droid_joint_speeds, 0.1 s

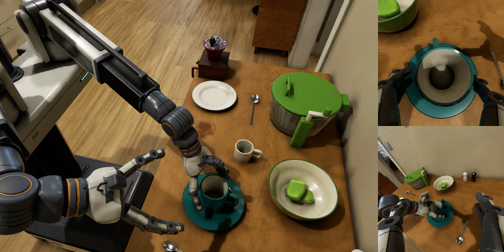R joints 35 95 5 61 -75 29, 577 -284 319, 73 52 -44, 46 -85 -24, 126, tips 0 -75 146, 12 74 147, -12 74 147. L joints -26 78 136 -2 -48 94, 652 -124 66, 47 -21 -86, -39 -92 1, 112, tips 0 66 146, 12 -64 147, -12 -64 147. Torso joints 630. Camera 685 -513 781, -17 64 -75, 97 25 0

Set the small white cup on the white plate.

[0.00, 0.00, 0.000, 0.00, 0.00, 0.00, 0.00, 0.000, 0.000, 0.000, 0.000, 0.000, 0.000, 0.000, 0.000, 0.000, 0.01, 0.01, 0.000, 0.00, -0.01, -0.01, 0.11, 0.000, 0.000, 0.000, 0.000, 0.000, 0.000, 0.000, 0.000, 0.000, 0.000]
